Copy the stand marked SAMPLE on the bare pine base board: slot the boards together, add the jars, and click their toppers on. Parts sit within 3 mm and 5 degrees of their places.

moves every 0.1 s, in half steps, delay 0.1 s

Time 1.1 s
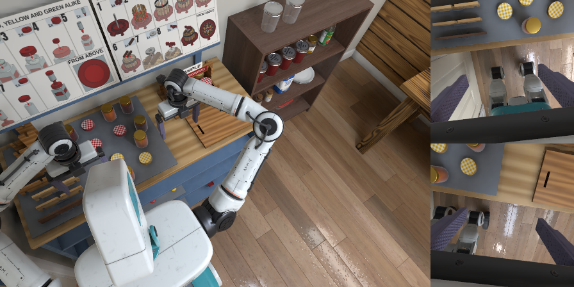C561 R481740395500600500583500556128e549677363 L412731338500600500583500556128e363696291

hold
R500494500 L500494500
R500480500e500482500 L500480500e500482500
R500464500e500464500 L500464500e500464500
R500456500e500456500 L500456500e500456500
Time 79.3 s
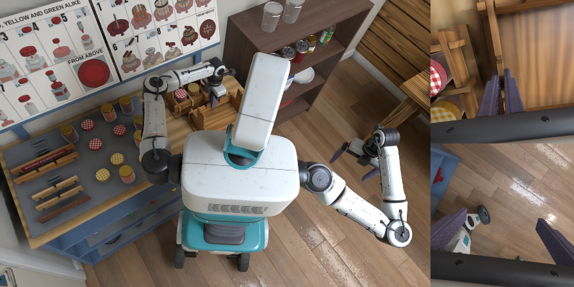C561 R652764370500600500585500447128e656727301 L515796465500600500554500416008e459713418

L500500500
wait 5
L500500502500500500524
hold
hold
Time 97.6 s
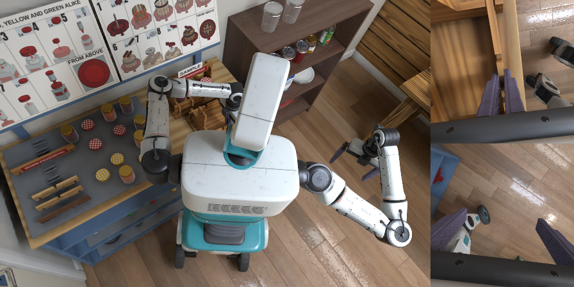C561 R652764370500600500585500447128e656727301 L535796434500600500554500416008e463712419

hold
hold
hold
L500476500
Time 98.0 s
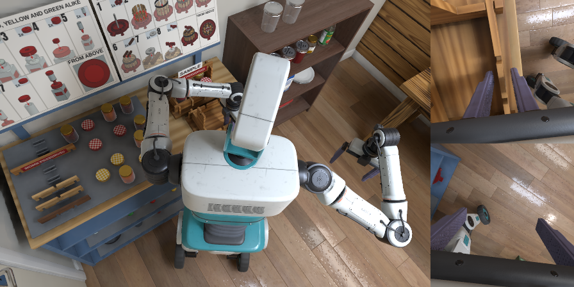C561 R652764370500600500585500447128e656727301 L535796434500600500554500416032e463712419

L500442500
L498420500
L498416498
L498438498
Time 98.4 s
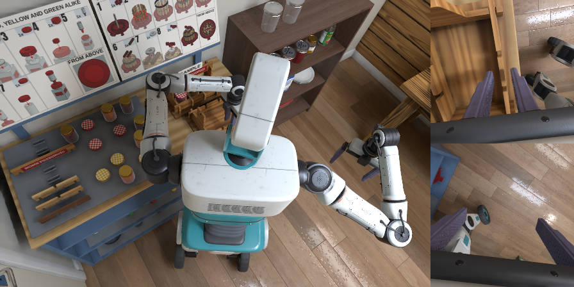C561 R652764370500600500585500447128e656727301 L535781434500600500554500416032e461705419

L500474500
L500496500
hold
hold
L492490501
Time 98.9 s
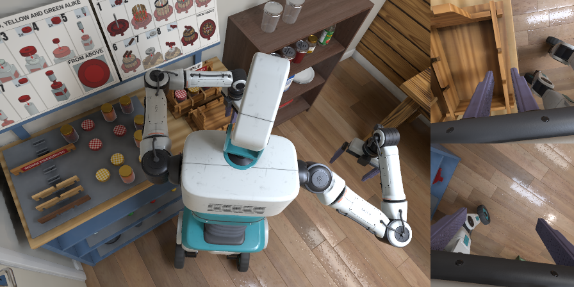C561 R652764370500600500585500447128e656727301 L535777434500600500554500416032e461704419

L479472504e480478496
L463450504
L445434501
L430442499
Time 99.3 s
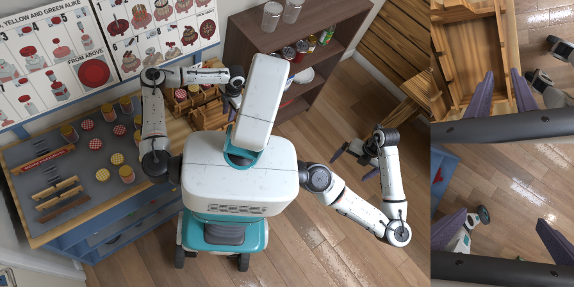C561 R652764370500600500585500447128e656728302 L529769435500600500554500416032e454698417

L413464499
L403482498e415492469
L400492494
L401498486
